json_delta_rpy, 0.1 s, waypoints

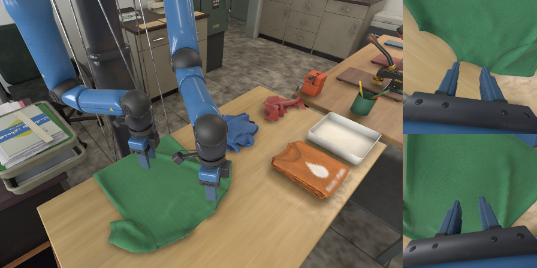R 359 -100 78, 0 0 -100, -61 79 0, 34. L 584 -8 88, 6 5 -100, -61 79 0, 40. Base. Camera 871 -278 650, -59 46 -66, 61 79 0

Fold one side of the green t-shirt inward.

{"right": {"position": {"x": 0.3, "y": 0.3, "z": -0.2}, "rotation": {"roll": 0.2, "pitch": 0.1, "yaw": -0.1}}, "left": {"position": {"x": 0.1, "y": 0.0, "z": -0.1}}, "base": {"forward": 5.2, "left": 20.3, "turn_left": -17.6}}
